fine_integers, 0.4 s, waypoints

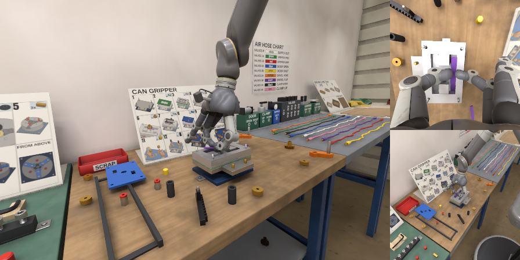R 570 42 70, 3 25 -97, 100 3 4, 5, tips 0 -18 158, 30 104 173, 0 10 160, -30 101 173. Base. Camera 153 340 241, 85 -48 -22, -50 -86 -6
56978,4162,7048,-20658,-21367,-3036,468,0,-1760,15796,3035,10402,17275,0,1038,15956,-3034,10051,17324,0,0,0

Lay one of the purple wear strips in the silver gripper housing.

56987,4157,6944,-20638,-21389,-3012,1361,0,-2263,15814,3034,10608,17189,0,1587,16021,-3034,10083,17311,0,-1,1
